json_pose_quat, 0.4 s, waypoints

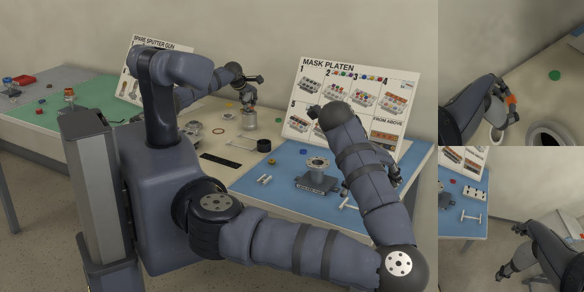R 450 -204 196, 0 0 -100, 100 0 0, 96, tips 15 -12 123, 21 106 124, 4 106 125, -13 107 122, -28 104 102. L 612 661 33, 0 1 -100, -81 -59 -1, 9, tips 18 -30 107, 18 -63 108, 6 -45 63, -10 -42 57, -22 -41 52. Base. Camera -210 -916 785, 35 82 -45, 91 -42 -5
{"right": {"position": [0.450, -0.204, 0.196], "rotation": [0.001, -0.707, -0.707, 0.000], "gripper": 0.096, "thumb": [0.015, -0.012, 0.123], "index": [0.021, 0.106, 0.124], "middle": [0.004, 0.106, 0.125], "ring": [-0.013, 0.107, 0.122], "little": [-0.028, 0.104, 0.102]}, "left": {"position": [0.612, 0.661, 0.033], "rotation": [0.003, -0.891, 0.453, -0.001], "gripper": 0.009, "thumb": [0.018, -0.030, 0.107], "index": [0.018, -0.063, 0.108], "middle": [0.006, -0.045, 0.063], "ring": [-0.010, -0.042, 0.057], "little": [-0.022, -0.041, 0.052]}, "base": [0.000, 0.000, 0.000]}

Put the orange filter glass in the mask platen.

{"right": {"position": [0.449, -0.204, 0.196], "rotation": [0.000, -0.707, -0.707, 0.000]}, "left": {"position": [0.523, 0.636, 0.043], "rotation": [0.000, -0.892, 0.451, -0.002], "gripper": 0.000, "thumb": [0.018, -0.035, 0.104], "index": [0.019, -0.055, 0.105], "ring": [-0.010, -0.041, 0.057], "little": [-0.022, -0.042, 0.051]}}
